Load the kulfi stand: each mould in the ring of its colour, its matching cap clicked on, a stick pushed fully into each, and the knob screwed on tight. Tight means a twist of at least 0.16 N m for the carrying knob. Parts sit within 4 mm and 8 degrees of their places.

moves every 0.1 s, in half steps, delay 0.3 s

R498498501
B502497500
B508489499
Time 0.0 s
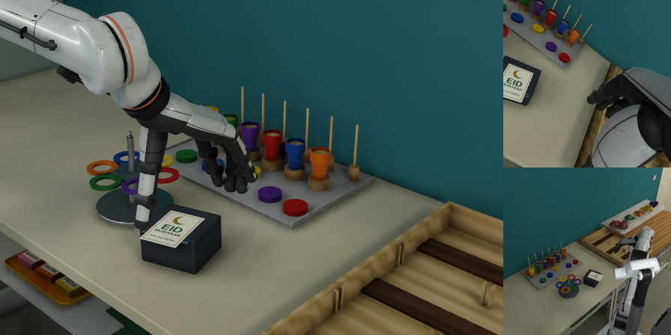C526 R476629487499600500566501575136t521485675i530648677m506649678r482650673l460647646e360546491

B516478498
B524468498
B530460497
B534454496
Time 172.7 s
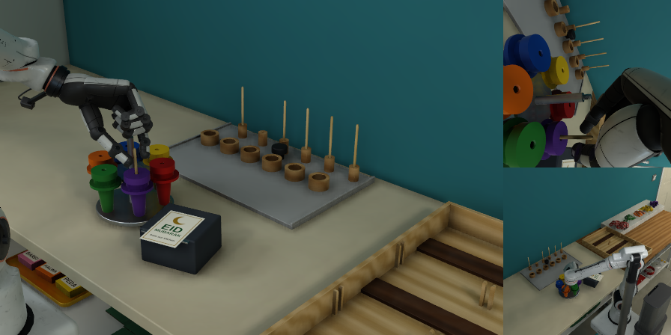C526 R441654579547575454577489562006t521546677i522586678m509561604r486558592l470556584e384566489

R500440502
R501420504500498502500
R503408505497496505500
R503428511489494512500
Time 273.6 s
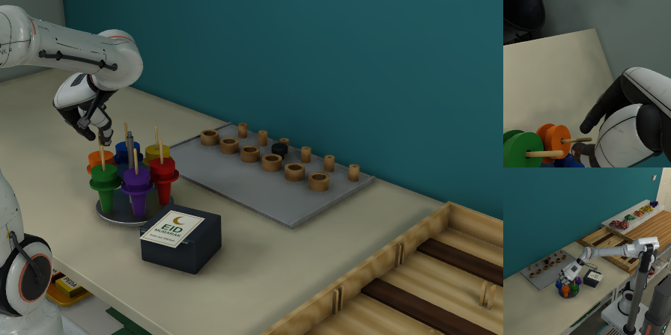C526 R417652600517587546412492547006t521547677i522586678m509562605r486557594l470556584e401568466

R537434524498524508500
R550460531498530510500
R556486531500534510500
R559508529502536509500
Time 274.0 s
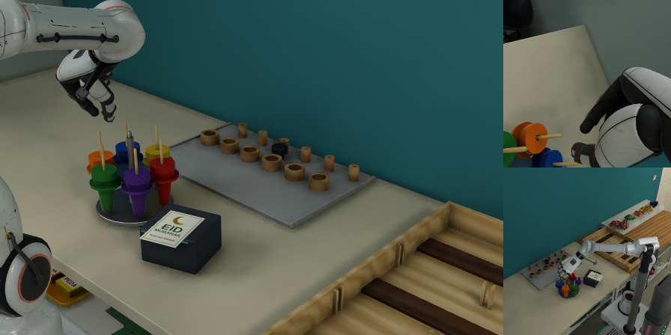C526 R421638602518588544416490553006t521547677i522586678m509562605r486557594l470556584e400568464

R561516530502538509500
R556520531500536508500
R554522532500536508500
R554524532502536507500
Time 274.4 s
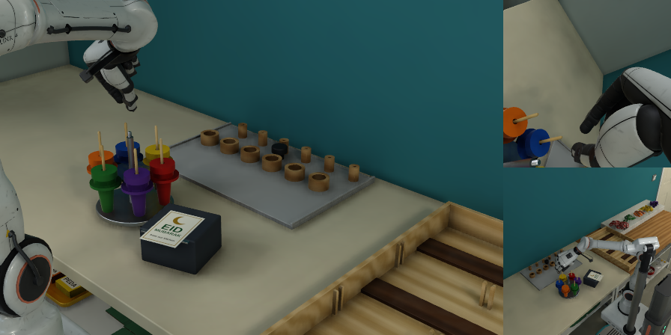C526 R434636609521590538434485573006t521547677i522586678m509562605r486557594l470556584e401568469

R554524530502536507500
R554524530502536507500
R554522530502536507500
R556520531500536508500
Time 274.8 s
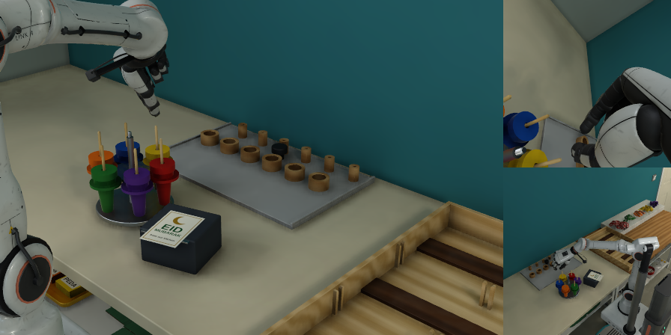C526 R446641616523592530457482589006t521547677i522586678m509562605r486557594l470556584e404567476

R559518529500536508500
R559520527500536506500
R559522527500536506500
R559522529502536507500
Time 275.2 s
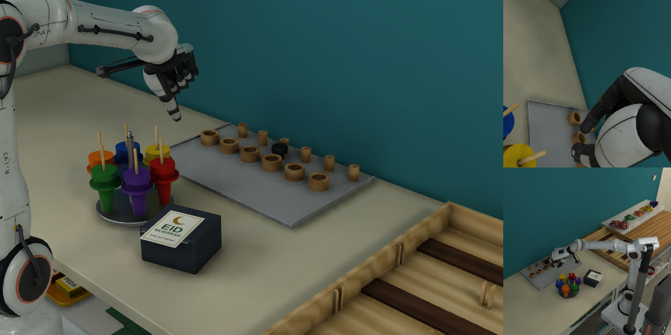C526 R461647623523595522488480597006t521547677i522586678m509562605r486557594l470556584e410568486

R555522528502536507500
R556522531500538506500
R558522533500536506500
R558522533500536506500
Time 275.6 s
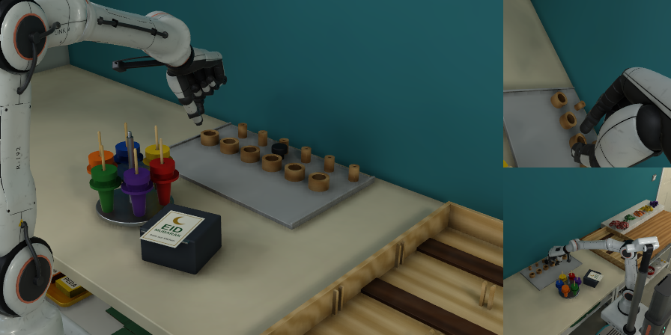C526 R472651629521596517513480597006t521547677i522586678m509562605r486557594l470556584e413569493

R558522531500536506500
R558520531498536508500
R558518531498536508500
R558518531500536506500
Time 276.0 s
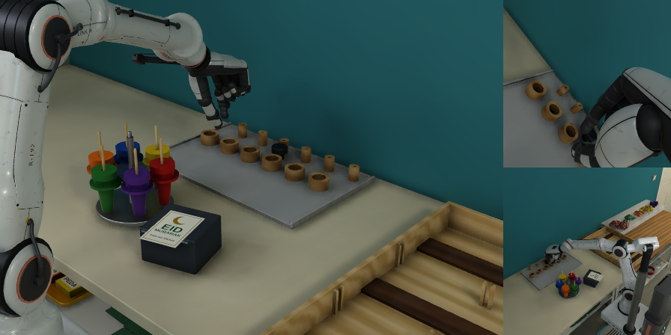C526 R486657636517598510543484589006t521547677i522586678m509562605r486557594l470556584e420574508

R560522532500536506500
R561522530499536506500
R561520528499536506500
R562520526500536506500
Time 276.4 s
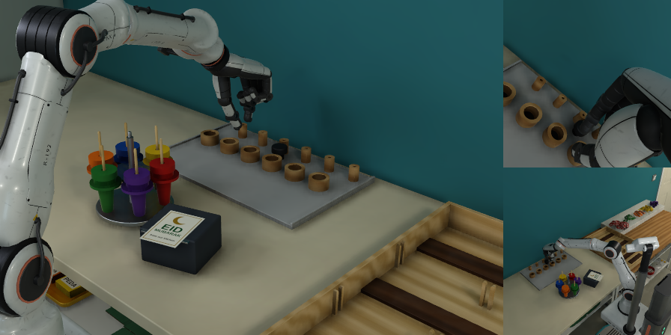C526 R497661642511599506564488576006t521547677i522586678m509562605r486557594l470556584e425579518

R560522525500536508500
R552526521498532508500
R541526518499526504500
R524526512500514502500
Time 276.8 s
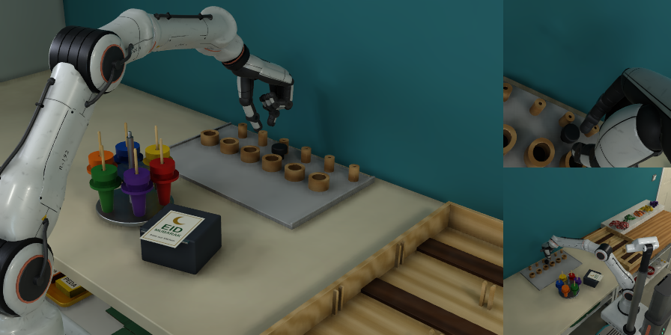C526 R512667649504600502585495552006t521547677i522586678m509562605r486557594l470556584e435595535

R509522506500506500500
R502512500
hold
hold
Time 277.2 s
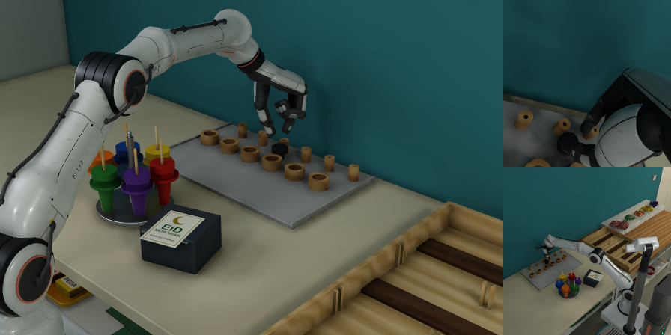C526 R518672652501600501591499541006t521547677i522586678m509562605r486557594l470556584e439605542

hold
hold
R500508498t500494500i499506500
R500520500t500489500i499512500
R500536500t500484500i499516500
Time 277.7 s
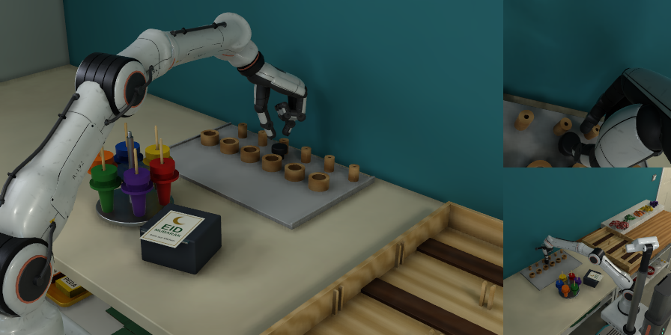C526 R518673652502600501591498541006t521547677i522586678m509562605r486557594l470556584e439605542

R498542500t500487500i499513500
R499536498
R499522498i500503500
R500508498
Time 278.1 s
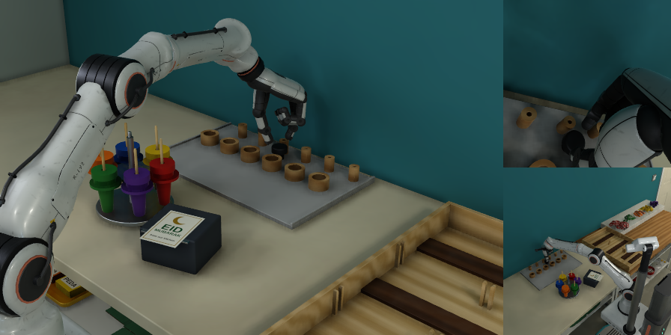C526 R518678653502600501591498541021t521537677i522596678m509562605r486557594l470556584e439606543

hold
hold
hold
hold
